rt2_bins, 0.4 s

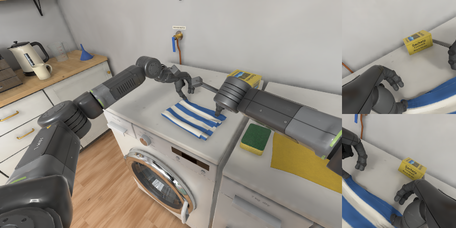R 627 221 32, 15 27 -95, 98 5 17, 28, tips 15 25 124, 24 68 125, 6 68 125, -10 40 66, -21 39 59. L 657 381 37, 15 -26 -95, -98 7 -18, 29, tips 15 -25 124, 24 -69 125, 6 -69 125, -10 -40 66, -21 -39 59. Head 36 32. Camera 150 57 424, 59 50 -63, 58 -81 -10

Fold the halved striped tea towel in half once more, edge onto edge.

0 128 128 128 128 128 128 181 128 128 128 128 128 128 128 128 128 128 128 128 128 128 128 129 128 128 128 128 128 180 128 128 128 128 128 128 128 128 128 128 128 128 128 128 128 128 128
